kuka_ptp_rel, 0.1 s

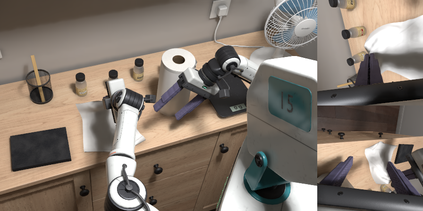R joints -3 63 28 136 -92 88 -90, 389 -289 972, 48 39 -79, 62 48 62, 90. L joints 94 -16 -96 54 -108 49 -54, 594 -260 948, 51 -47 -72, -51 51 -69, 2. Torso joints 307. Camera 176 516 1962, 19 -62 -76, -92 -39 9

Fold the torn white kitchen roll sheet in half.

R: PTP_REL {A1 -1.02, A2 -1.47, A3 -1.09, A4 0.47, A5 -3.01, A6 -1.78, A7 0.52}
R: GRIP(50.3)
L: PTP_REL {A1 0.02, A2 0.02, A3 0.00, A4 0.05, A5 -0.02, A6 0.01, A7 0.04}
L: GRIP(0.3)
